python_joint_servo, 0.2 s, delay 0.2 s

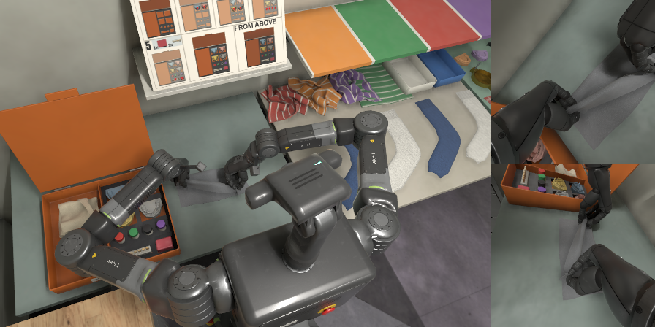R joints 88 34 -100 109 -96 48 -157, 384 -13 830, -31 0 -95, 52 84 -17, 0, tips 15 39 123, 16 54 124, 6 45 63, -10 43 56, -22 42 51. L joints 65 47 -69 111 61 -74 39, 452 152 828, -26 0 -97, -89 38 24, 1, tips 16 -40 123, 21 -56 125, 4 -56 124, -13 -52 122, -28 -53 109. Torso joints 252. Base. Camera -114 215 1901, 46 -23 -86, -34 -94 7
right.servo_j([1.528, 0.602, -1.749, 1.907, -1.675, 0.844, -2.749])
right.gripper.move(0.000)
right.move_thumb(0.015, 0.039, 0.123)
right.move_index(0.016, 0.054, 0.124)
right.move_middle(0.006, 0.045, 0.063)
right.move_ring(-0.010, 0.043, 0.056)
right.move_little(-0.022, 0.042, 0.051)
left.servo_j([1.129, 0.829, -1.202, 1.931, 1.067, -1.287, 0.685])
left.gripper.move(0.001)
left.move_thumb(0.016, -0.040, 0.123)
left.move_index(0.021, -0.056, 0.125)
left.move_middle(0.004, -0.056, 0.124)
left.move_ring(-0.013, -0.052, 0.122)
left.move_little(-0.028, -0.053, 0.109)
torso.move(0.252)
base.move(0.000, 0.000, 0.000)

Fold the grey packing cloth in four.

right.gripper.move(0.001)
right.move_thumb(0.016, 0.045, 0.121)
right.move_index(0.017, 0.048, 0.122)
right.move_ring(-0.011, 0.043, 0.056)
right.move_little(-0.021, 0.041, 0.051)
left.servo_j([1.163, 0.798, -1.193, 1.867, 1.162, -1.344, 0.643])
left.gripper.move(0.000)
left.move_thumb(0.016, -0.045, 0.122)
left.move_index(0.020, -0.051, 0.123)
left.move_middle(0.004, -0.054, 0.124)
